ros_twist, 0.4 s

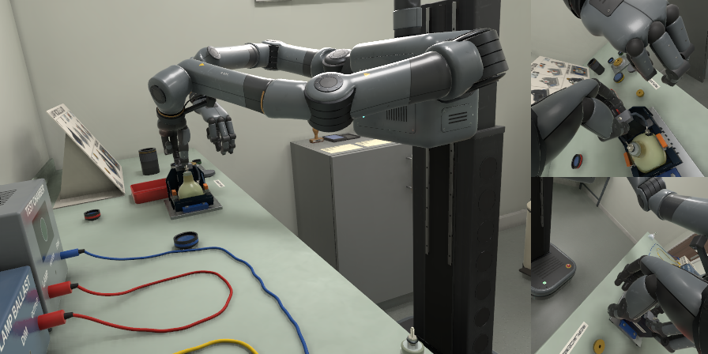R 467 -246 121, 0 0 -100, -9 100 0, 38, tips 17 20 123, 26 74 125, 6 74 124, -13 40 66. L 583 -224 105, -1 0 -100, 8 100 0, 17, tips 17 -29 123, 25 -63 125, 6 -63 124, -13 -41 63. Base. Camera 794 788 322, -38 -89 -26, -90 42 -10

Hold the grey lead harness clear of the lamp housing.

right_twist: {linear: {x: 0.000, y: 0.000, z: 0.000}, angular: {x: 0.00, y: 0.00, z: 0.00}}
right_gripper: {position: 0.038}
right_thumb: {thumb_x: 0.000, thumb_y: 0.000, thumb_z: 0.000}
right_index: {index_x: 0.000, index_y: 0.000, index_z: 0.000}
right_middle: {middle_x: 0.000, middle_y: 0.000, middle_z: 0.000}
right_ring: {ring_x: 0.000, ring_y: 0.000, ring_z: 0.000}
left_twist: {linear: {x: -0.001, y: 0.001, z: 0.041}, angular: {x: 0.00, y: 0.00, z: 0.00}}
left_gripper: {position: 0.001}
left_thumb: {thumb_x: 0.000, thumb_y: -0.009, thumb_z: -0.001}
left_index: {index_x: 0.002, index_y: 0.003, index_z: 0.001}
left_middle: {middle_x: 0.000, middle_y: 0.003, middle_z: 0.000}
left_ring: {ring_x: 0.000, ring_y: 0.000, ring_z: -0.004}
cmd_vel: {linear: {x: 0.000, y: 0.000}, angular: {z: 0.000}}
